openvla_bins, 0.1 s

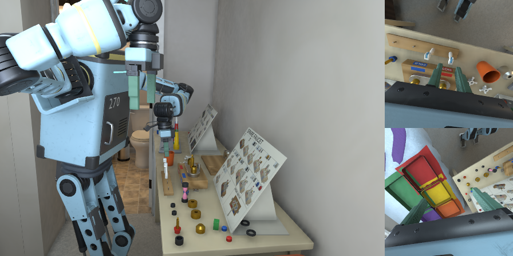R -119 -65 647, -4 97 22, 15 -21 96, 110. L -122 119 1267, 5 97 23, -15 -23 96, 31. Base. Camera 1317, 4 -97 -22

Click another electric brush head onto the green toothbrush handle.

128 128 128 128 128 128 255 128 131 129 128 127 128 72 128 128 128
